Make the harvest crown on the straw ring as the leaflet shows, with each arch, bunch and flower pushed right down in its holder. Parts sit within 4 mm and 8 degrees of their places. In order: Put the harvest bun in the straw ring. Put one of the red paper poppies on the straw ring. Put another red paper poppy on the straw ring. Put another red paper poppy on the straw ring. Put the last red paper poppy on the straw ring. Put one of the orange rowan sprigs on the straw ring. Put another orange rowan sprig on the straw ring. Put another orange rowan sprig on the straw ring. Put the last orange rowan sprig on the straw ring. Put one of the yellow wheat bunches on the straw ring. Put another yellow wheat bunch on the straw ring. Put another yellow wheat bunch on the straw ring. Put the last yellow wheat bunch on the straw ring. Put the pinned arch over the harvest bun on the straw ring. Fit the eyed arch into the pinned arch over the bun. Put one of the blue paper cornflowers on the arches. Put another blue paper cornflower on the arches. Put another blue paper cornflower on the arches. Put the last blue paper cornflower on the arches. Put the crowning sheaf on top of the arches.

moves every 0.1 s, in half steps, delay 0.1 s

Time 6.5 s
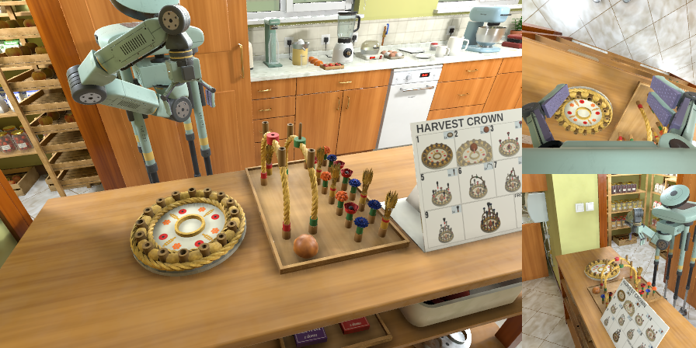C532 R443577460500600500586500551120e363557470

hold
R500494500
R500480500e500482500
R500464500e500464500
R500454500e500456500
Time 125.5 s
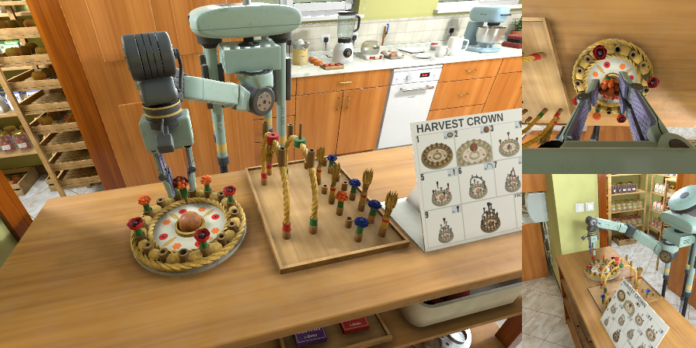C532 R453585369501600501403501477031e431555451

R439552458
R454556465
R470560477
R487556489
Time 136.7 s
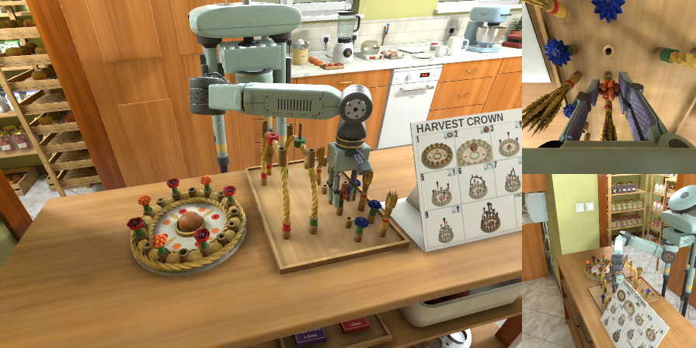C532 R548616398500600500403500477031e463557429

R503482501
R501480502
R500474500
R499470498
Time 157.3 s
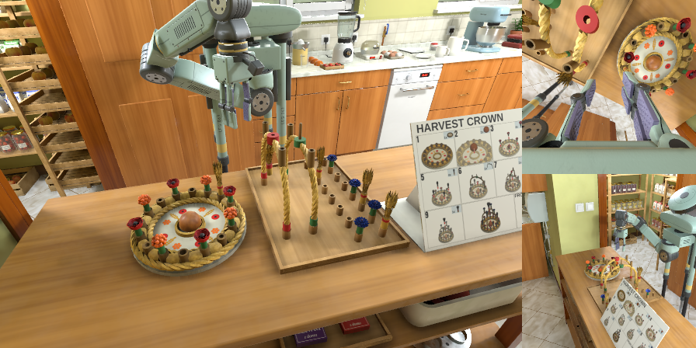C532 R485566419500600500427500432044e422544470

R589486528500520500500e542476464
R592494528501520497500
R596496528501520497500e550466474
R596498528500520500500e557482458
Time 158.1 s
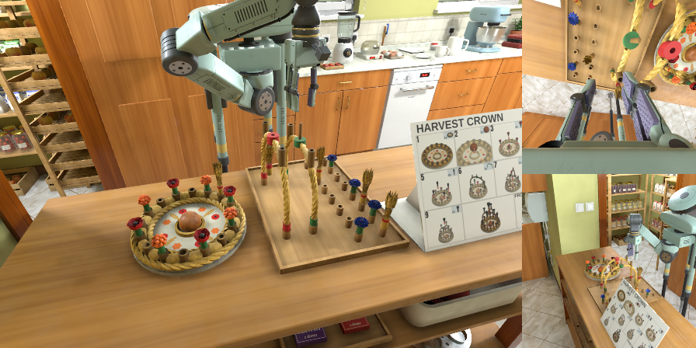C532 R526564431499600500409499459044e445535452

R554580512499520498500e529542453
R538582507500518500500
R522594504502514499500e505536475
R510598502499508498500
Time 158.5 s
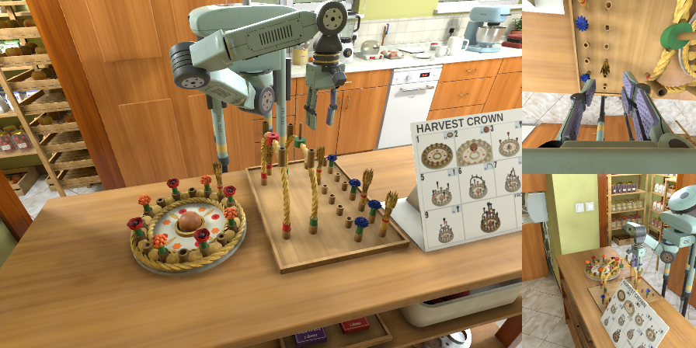C532 R539580434499600500403499474044e452542442

R506600499
R505596497
R503588501
R499574503
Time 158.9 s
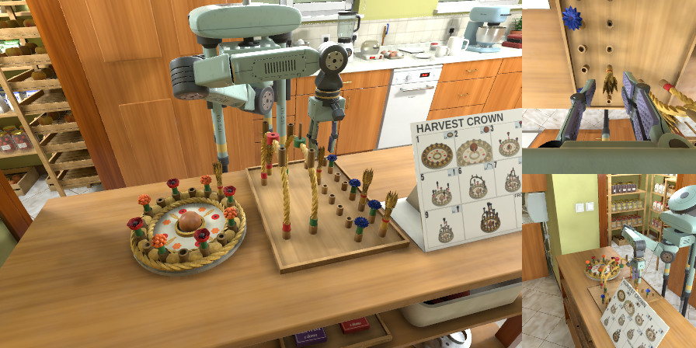C532 R541602434499600500403499477044e451549438

R496558502e493532490
R496544500
R497524499
hold
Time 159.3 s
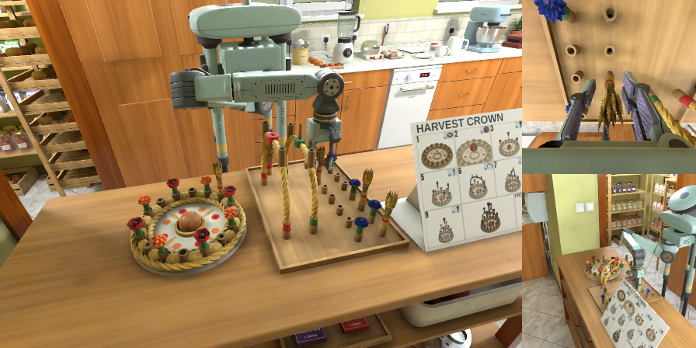C532 R540616434500600500403500477044e450556436

hold
hold
R498500501
R499502503500500500467
hold
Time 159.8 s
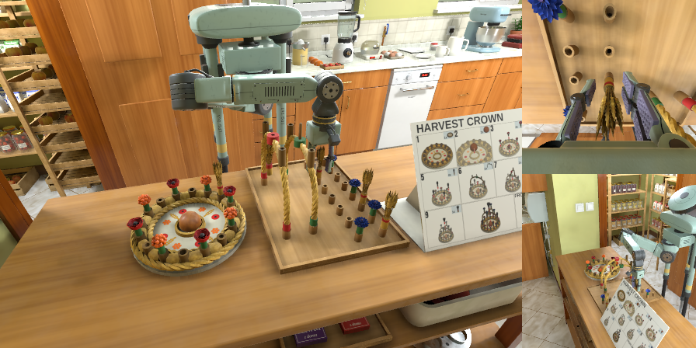C532 R540617434500600500403500477044e450556436

hold
hold
hold
hold
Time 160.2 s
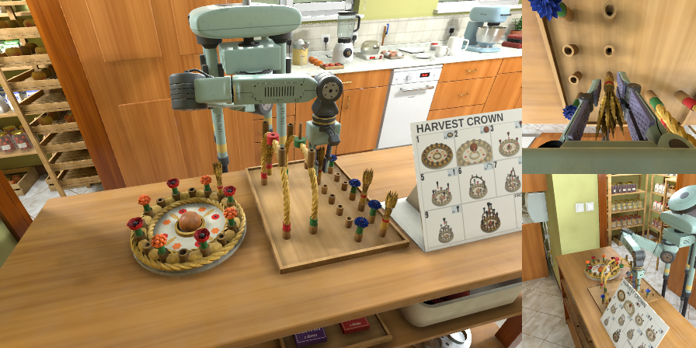C532 R540617435500600500403500477021e450556436

hold
hold
hold
hold
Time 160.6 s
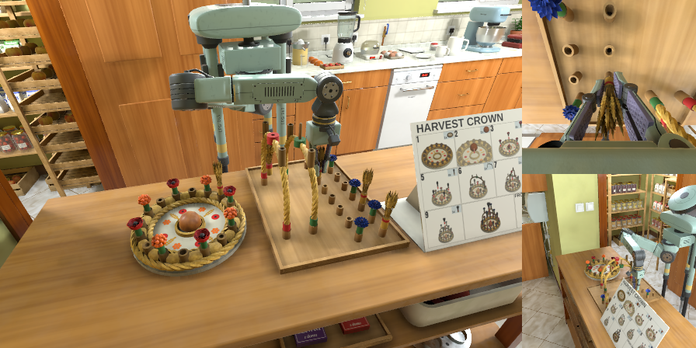C532 R540617435500600500403500477018e450556436

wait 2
R500494500
R498488501
R498482501
R498480501
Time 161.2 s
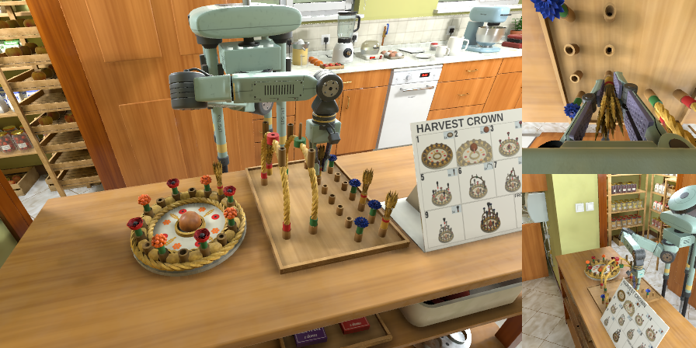C532 R540615435500600500403500477017e450556436

R498480501
R500480500
R500476500
R502472499
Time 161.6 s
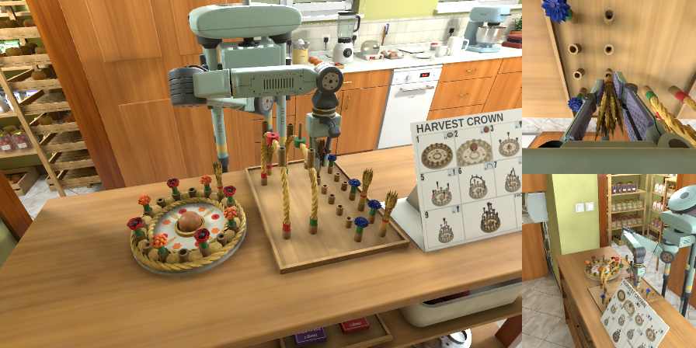C532 R540610435500600500403500477017e449554437

R500466500
R498458501
R493446504500502500500
R489436508500504500500
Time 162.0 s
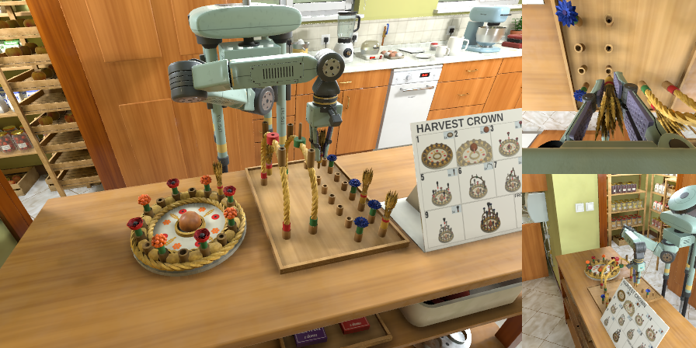C532 R539602435500600500403500477017e450550438

R479428520503508501500
R468424530503512501500
R461424534500516500500
R454422533500518500500e467474540
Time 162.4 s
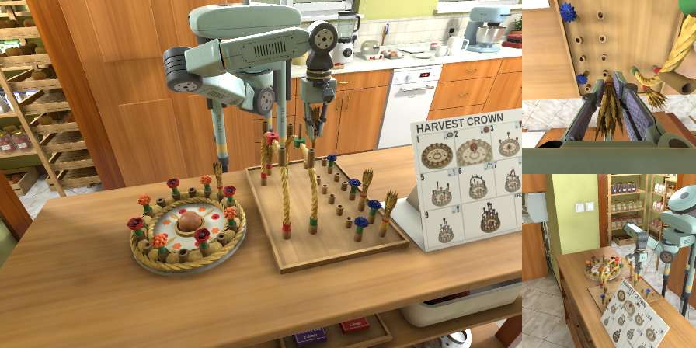C532 R534586440500600500401500485017e446544444

R442432526501518502500
R428448518501520502500
R416466504503520501500
R409482490503518501500
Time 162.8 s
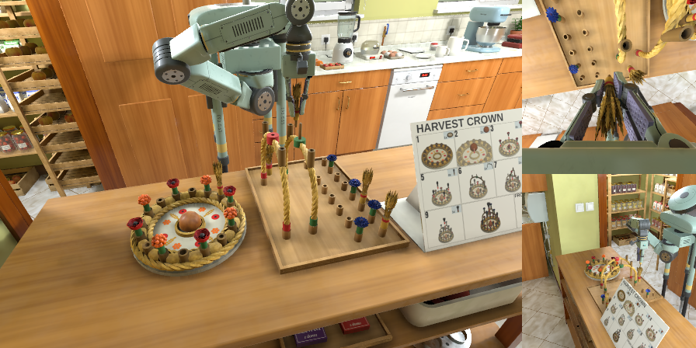C532 R520572445501600499400501499017e437540454

R404492481501518502500
R404500481501518502500
R404504481501518502500e446518569
R406506477499516503500e452498589
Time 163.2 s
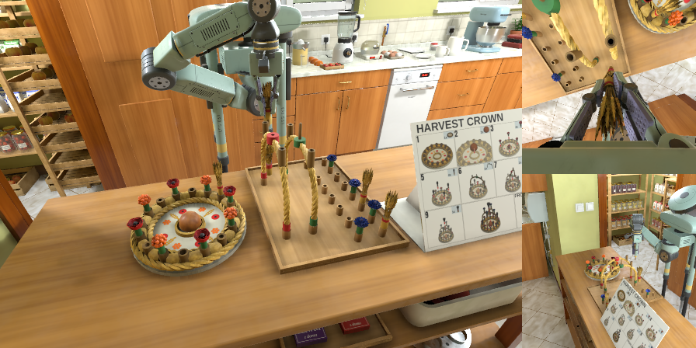C532 R499570441501600501401501513017e423547465

R410508475499516503500e461498584
R411514472501518502500e469504573
R410518466501518502500e475502568
R415520463498516501500
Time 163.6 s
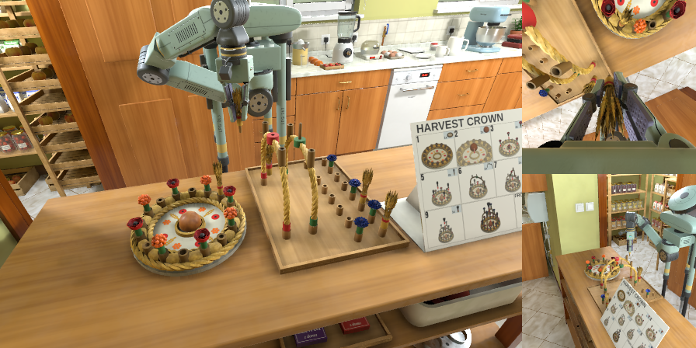C532 R479573436500600501403500525017e414548483

R419528462498518501500e484506547
R417536458499518503500e490498546
R416536456499518503500
R420536456498516501500
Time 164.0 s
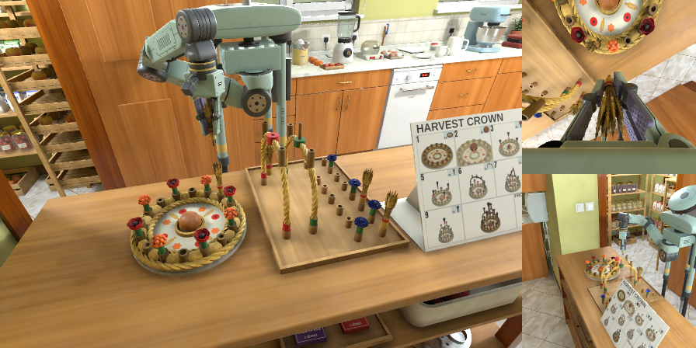C532 R461579427500600501407500538017e410549494

R418538455498516501500
R419538457498516501500
R420538456498516501500
R425536456499516503500
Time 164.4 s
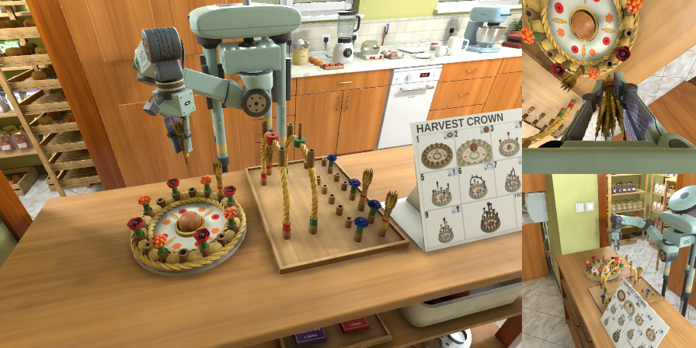C532 R443587418501600501413500549017e408554495

R425536456499518503500
R430536458498516501500
R447544469498510501500e500498500
R469554480498506501500e501492506
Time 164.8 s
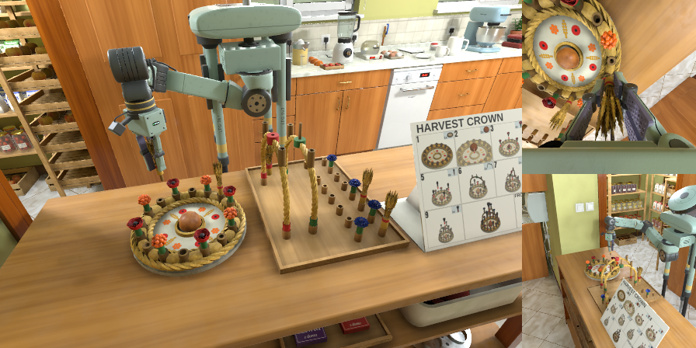C532 R427595409501600501419500559017e407559493

R488552490
R498544496
R502524499
hold
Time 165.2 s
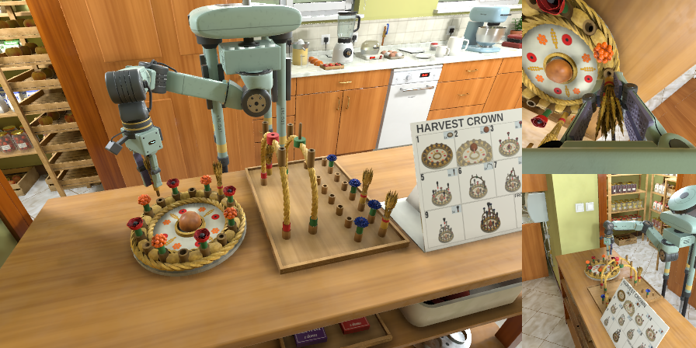C532 R424605407500600500420500561017e406559494

hold
hold
R502506499
R502512499
R502518499
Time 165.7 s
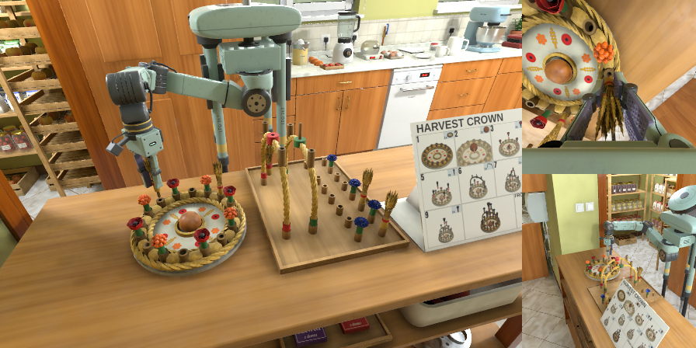C532 R424606407500600500420500561017e406560494

R500520500
R500522500
R500522500
R500520500
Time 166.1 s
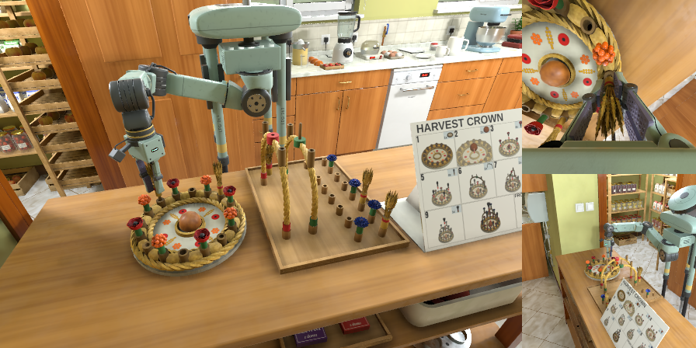C532 R424610407500600500420500561017e405562494

R500520500
R500516500
R498512501
R498514501
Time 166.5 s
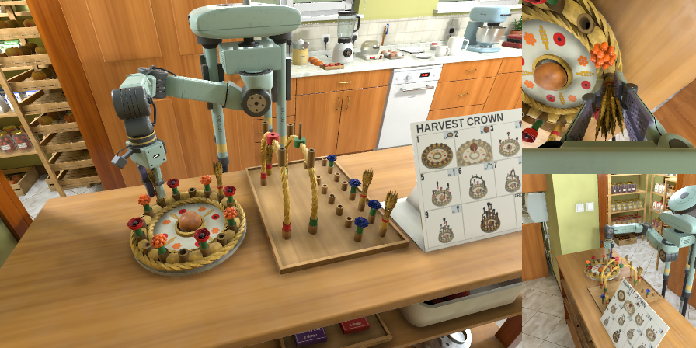C532 R424614407500600500420500561017e405564494

R498516501
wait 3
R498510501
R498506501501500502524
R498504501
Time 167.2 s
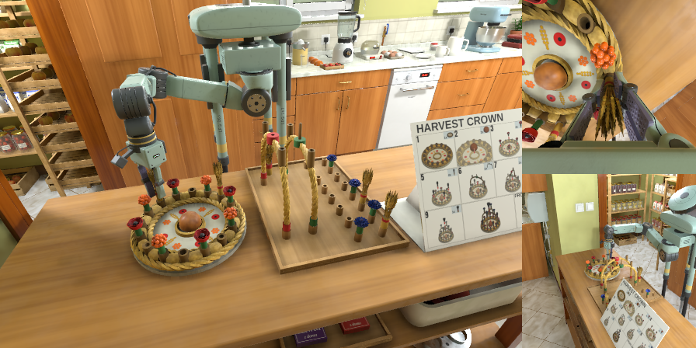C532 R424614407500600500420501561018e405564494

hold
R500498500
hold
hold
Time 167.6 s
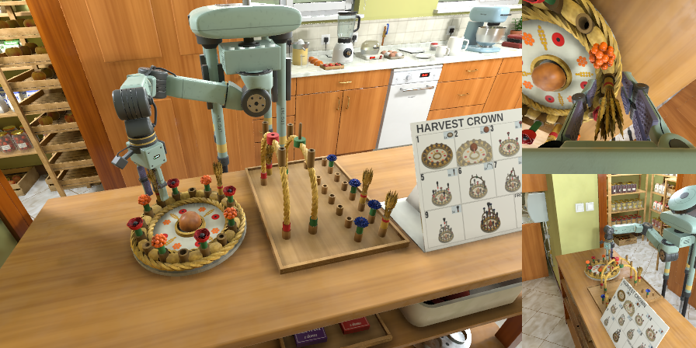C532 R424614407500600500420500561043e405564495

hold
hold
R500476500
R500448500
R501430497
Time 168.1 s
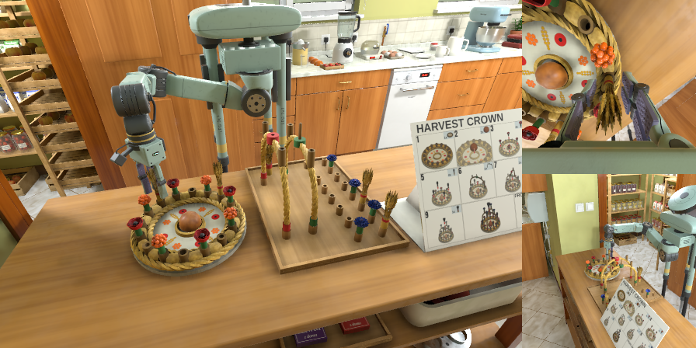C532 R424610407500600500420500561043e405563494

R500424496
R497412495
R500406496
R517408498502498499500e518464479
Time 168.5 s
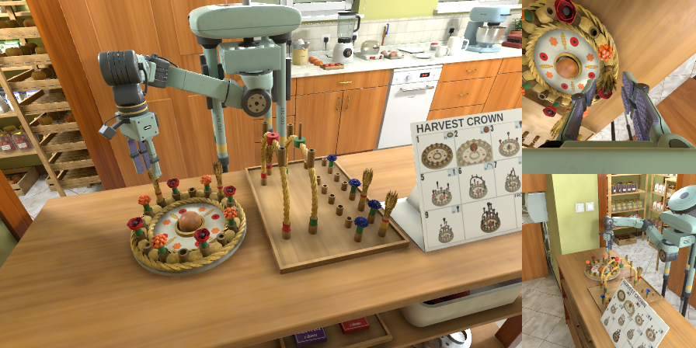C532 R424592406500600500420500561043e408554493

R539420497502494499500e515482472
R567442498500488500500e513492468
R590458500500484500500e515494465
R600464501500484500500e517492459
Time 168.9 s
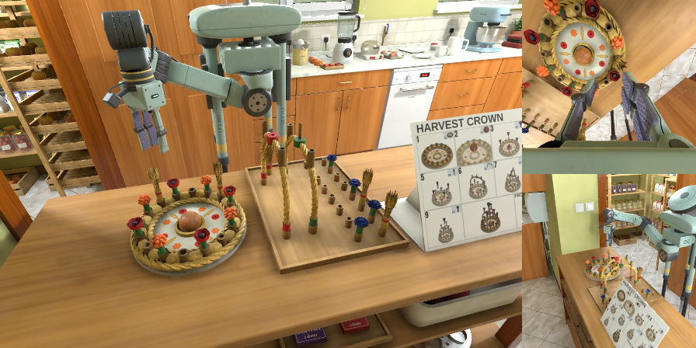C532 R435576406500600500417500555043e412549487

R600462501500484500504e519494451
R598464500502484499500
R597466496502484499500e532484449
R595468495500484500497e533490446
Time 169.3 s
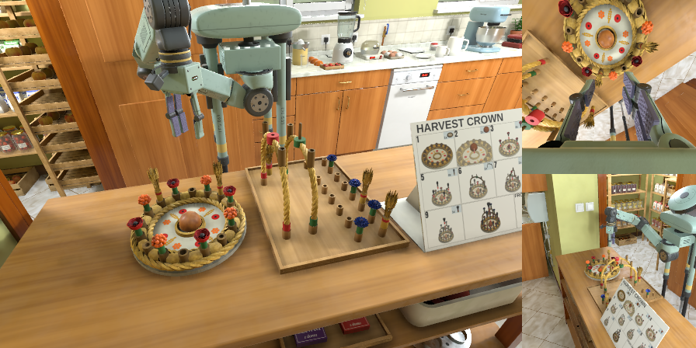C532 R457568406500600500411500545047e416547478

R591468497499482498500
R587470497502484499500
R589472498500484500500
R591476497499484498500
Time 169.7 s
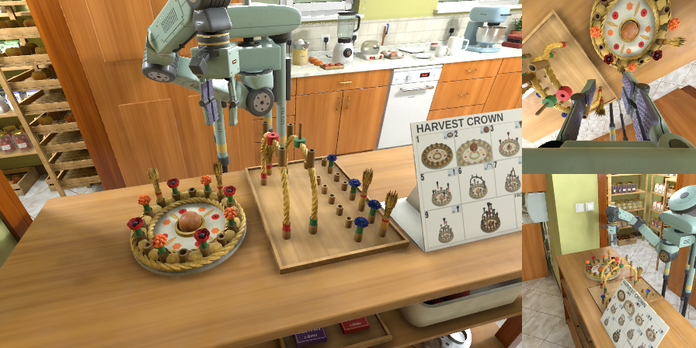C532 R477561405499600501406499533044e425542467

R593476496499482498500
R596482494500484500500
R600488492500484500500
R598498493499484498500
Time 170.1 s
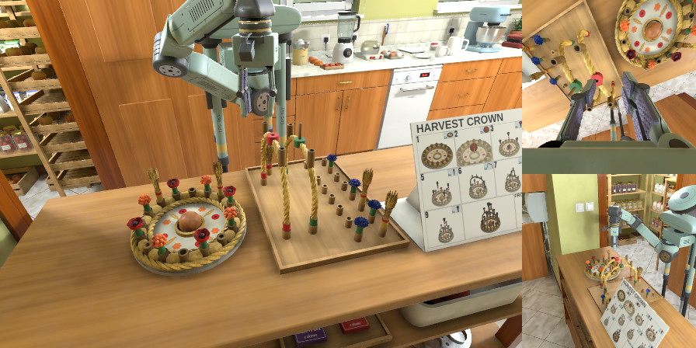C532 R498556404499600500402499521044e436537458

R600502492499484498500
R599504495500484500500
R600504497499484498500
R600508497499482498500
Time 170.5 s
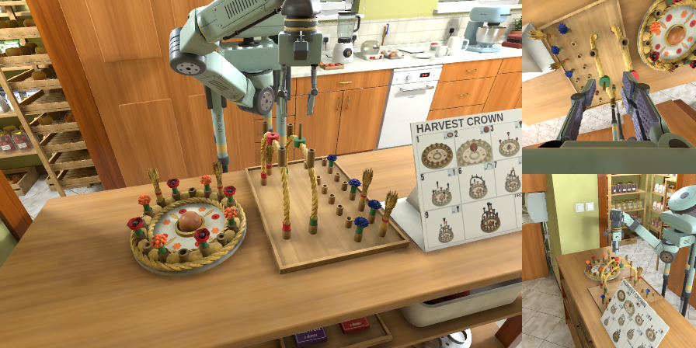C532 R520557403499600501400499508044e451534449

R596514497499482498500
R592530499499482498500
R588548499499482498500e553524463
R579562499499484498500
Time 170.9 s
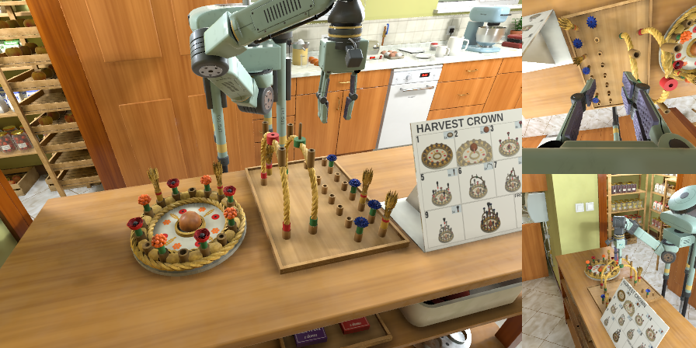C532 R541561403499600500400499495044e466534441

R576572498500484500500
R572570496499484498500
R567570494499484498500
R551568498499488498500
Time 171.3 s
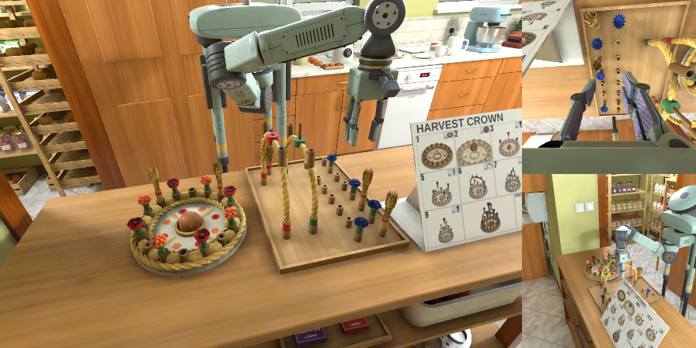C532 R558576402500600500402500482044e476541434

R533566503499492498500
R514554501
R504544498
R499524498
